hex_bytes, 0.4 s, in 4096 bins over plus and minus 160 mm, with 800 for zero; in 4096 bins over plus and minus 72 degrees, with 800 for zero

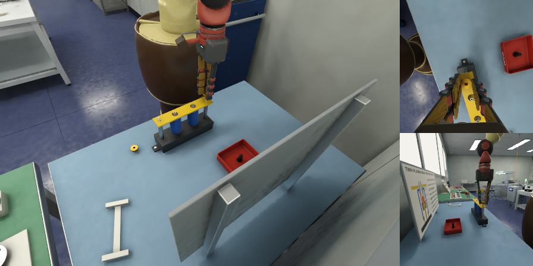R 38 394 509, 0 100 0, 38 0 -93, 23. Camera 1377, 3 76 64, 100 -4 0

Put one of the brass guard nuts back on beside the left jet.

7FC805896800800800E50
